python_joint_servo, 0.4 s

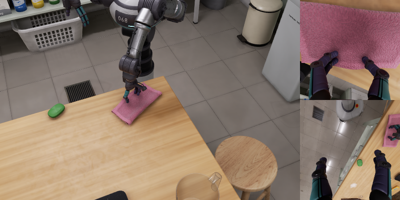R joints 156 10 40 72 -23 -94 -41, 326 -99 1078, 0 0 -100, 27 96 0, 83, tips 0 -50 96, 8 49 97, -8 49 97. L joints 129 -6 3 84 2 -45 168, 394 147 820, -1 0 -100, 96 -28 -1, 43, tips 0 28 96, 8 -27 97, -8 -27 97. Torso joints 218. Camera 1157 544 1784, -61 -25 -75, -39 92 0
right.servo_j([2.717, 0.177, 0.699, 1.253, -0.402, -1.646, -0.719])
right.gripper.move(0.083)
right.move_thumb(0.000, -0.050, 0.096)
right.move_index(0.008, 0.049, 0.097)
right.move_middle(-0.008, 0.049, 0.097)
left.servo_j([2.255, -0.096, 0.045, 1.468, 0.031, -0.791, 2.939])
left.gripper.move(0.043)
left.move_thumb(0.000, 0.028, 0.096)
left.move_index(0.008, -0.027, 0.097)
left.move_middle(-0.008, -0.027, 0.097)
torso.move(0.218)

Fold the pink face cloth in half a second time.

left.servo_j([2.258, -0.093, 0.043, 1.464, 0.031, -0.798, 2.935])
left.gripper.move(0.053)
left.move_thumb(0.000, 0.032, 0.096)
left.move_index(0.008, -0.031, 0.096)
left.move_middle(-0.008, -0.031, 0.097)
